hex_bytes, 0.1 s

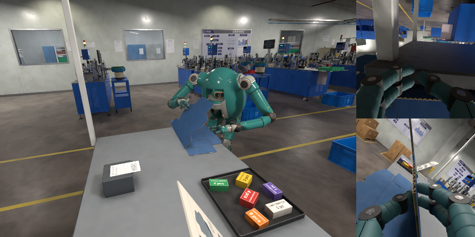R 63 374 1288, 21 0 -98, -71 -69 -15, 0, tips 0 -7 143, 12 8 145, -12 9 146. L 193 538 1236, -98 1 -21, 21 0 -98, 4, tips 0 11 145, 12 -10 146, -12 -10 147. Base. Camera 1304, -1 33 94, 100 3 0

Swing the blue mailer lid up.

7FB7DF7FE8007FE7EAFFF800800800800800800800800800800800800800800800F7D800800800800800800800800800800800800
